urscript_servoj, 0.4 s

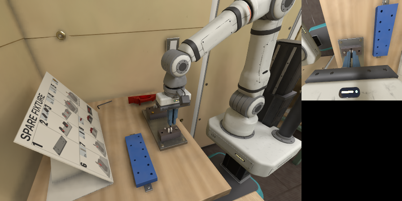R joints 4 4 116 0 60 -84, 464 -31 113, 0 0 -100, 98 -18 0, 5. Torso joints 399. Camera 722 318 473, -38 -76 -53, -89 46 -2
servoj([0.0758, 0.0686, 2.0191, -0.0013, 1.0543, -1.4698])
rq_move(243)
set_torso([0.399])

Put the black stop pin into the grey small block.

servoj([0.0743, 0.0732, 2.0395, -0.0014, 1.0291, -1.4857])
rq_move(254)
